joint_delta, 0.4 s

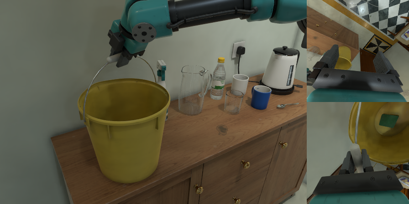R joints -3 37 66 -46 55 -41, 804 -395 385, 47 -29 -84, -71 44 -55, 22. L joints -51 23 74 -13 99 21, 447 -36 564, 0 0 -100, 49 87 0, 94. Camera 581 243 621, 17 -85 -49, -98 -19 -1

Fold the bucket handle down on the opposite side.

R509532439516515469500
